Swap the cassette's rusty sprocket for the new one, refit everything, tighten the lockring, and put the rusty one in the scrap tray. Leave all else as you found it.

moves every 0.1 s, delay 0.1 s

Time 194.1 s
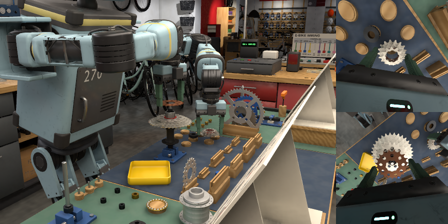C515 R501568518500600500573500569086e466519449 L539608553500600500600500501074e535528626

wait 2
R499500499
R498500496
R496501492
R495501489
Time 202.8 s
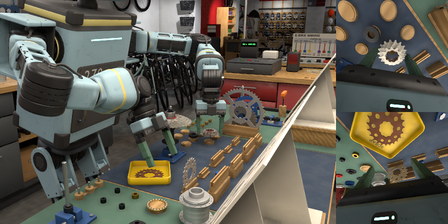C515 R497599470541587472557499582100e433537421 L539608553500600500600500501074e535528626

R511499493493497489500
R511499493493497489503
R511499493493497490500
R511499493494496490497
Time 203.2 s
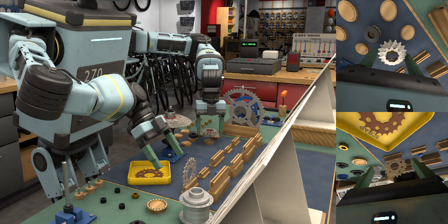C515 R502599467556575466553499585103e433539421 L539608553500600500600500501074e535528626

R509499495495497491500
R507499498495498492500e507492502
R507499499496498493500e523465506
R506498496497499496500e524460506
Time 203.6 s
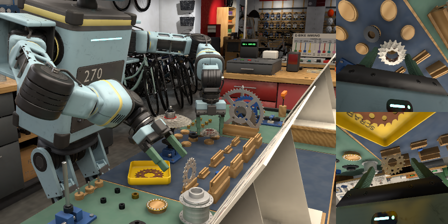C515 R505598466567565463549499587100e437533422 L539608553500600500600500501074e535528626

R502499495498500499500
hold
hold
hold
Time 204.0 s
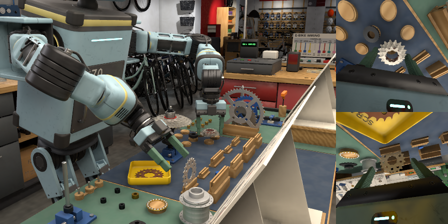C515 R506598465567564462549500587100e439529423 L539608553500600500600500501074e535528626

R501501500
R503502499500500500503e502497501
R503503499
R503503498
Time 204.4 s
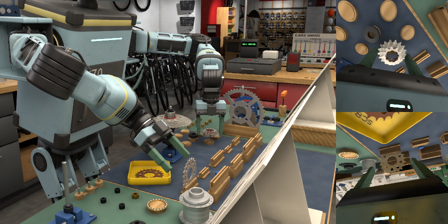C515 R507599464567564462549500587103e440528423 L539608553500600500600500501074e535528626

R503504498500500500496e502498501
R504503498500500500495
R504502498
R504503498
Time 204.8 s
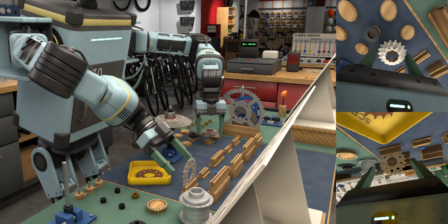C515 R508600463567564462549500587098e441527424 L539608553500600500600500501074e535528626

R504503498e503498501
R504503498
R504503498
R504503498500500500503
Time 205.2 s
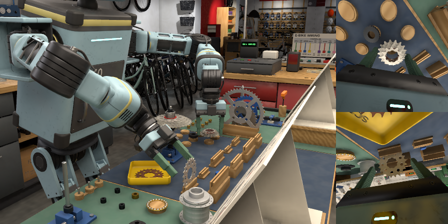C515 R510601462567564462549500587098e442527424 L539608553500600500600500501074e535528626

R504503498
R504503498500500500496
R504503498
R504503498e502498502
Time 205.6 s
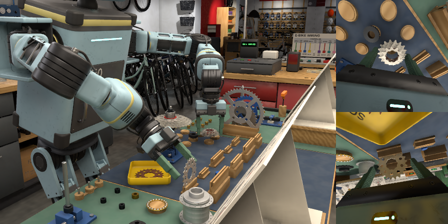C515 R512603462567564462549500587097e442528425 L539608553500600500600500501074e535528626

R504503498
R504503498
R504505498e504499502
R504503498
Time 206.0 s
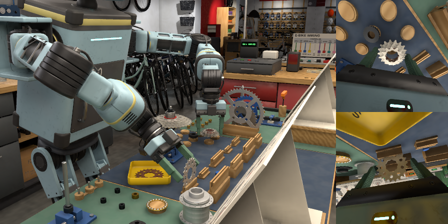C515 R513605461567564462549500587097e443528426 L539608553500600500600500501074e535528626

R503502498
R502501498
hold
hold
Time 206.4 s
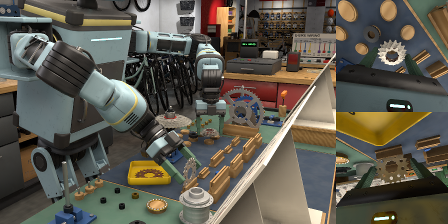C515 R515605460567564462549500587097e444527426 L539608553500600500600500501074e535528626

R500501499e502496501
R500502499
hold
hold
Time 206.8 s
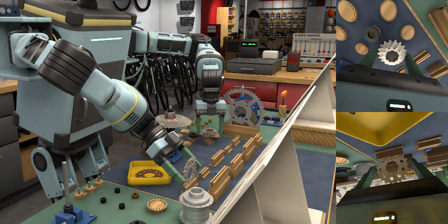C515 R515606460567564462549500587097e444527427 L539608553500600500600500501074e535528626

R500500500500500500460
R500500500500500500460
R500500500500500500460
R500500500500500500490
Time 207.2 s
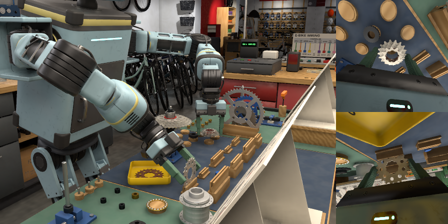C515 R515606460567564462549500587087e444527427 L539608553500600500600500501074e535528626

R500500500500500500490
R500500500500500500490
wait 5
R499499499
R499498499
R500498500
R500497500
R500496500
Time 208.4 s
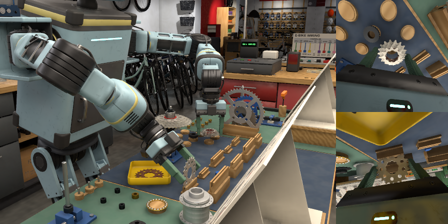C515 R515605459567564462549500587087e444526426 L539608553500600500600500501074e535528626

R500495500
R500494500
R500494500
R500494499
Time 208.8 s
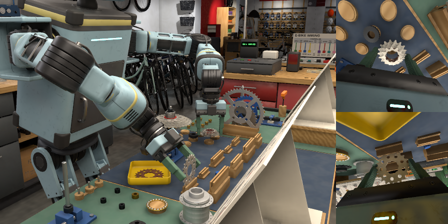C515 R515603459567564462549500587087e444525426 L539608553500600500600500501074e535528626

R500493499
R501494500
R501495501
R500495501
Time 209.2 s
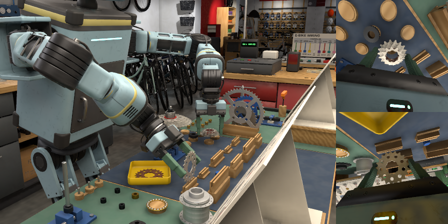C515 R515600459567564462549500587087e443523425 L539608553500600500600500501074e535528626

R500494500e500493500
R500494500
R499494500
R499495500
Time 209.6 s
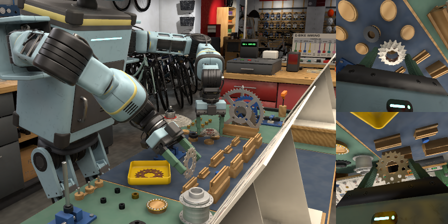C515 R515598459567564462549500587087e443521425 L539608553500600500600500501074e535528626

R500494500
R500494500
R500495500
hold
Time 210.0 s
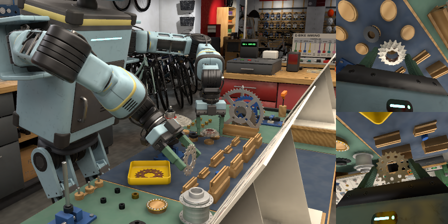C515 R515595459567564462549500587087e443519425 L539608553500600500600500501074e535528626

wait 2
R500500500501500500500
R500499500
R500497500502501501500
R500495500502502501500
